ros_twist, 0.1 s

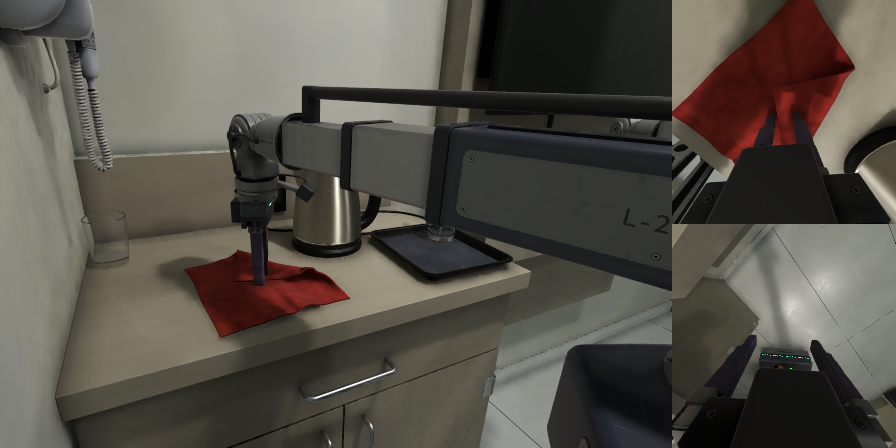R 784 65 17, 0 0 -100, 0 -100 0, 80. L 321 704 16, 2 1 -100, 95 30 2, 26. Camera -216 395 328, 90 29 -34, 32 -95 3

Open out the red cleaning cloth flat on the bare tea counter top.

right_twist: {linear: {x: 0.000, y: 0.000, z: 0.000}, angular: {x: 0.00, y: 0.00, z: 0.00}}
right_gripper: {position: 0.080}
left_twist: {linear: {x: 0.000, y: 0.000, z: 0.000}, angular: {x: 0.00, y: 0.00, z: 0.00}}
left_gripper: {position: 0.016}
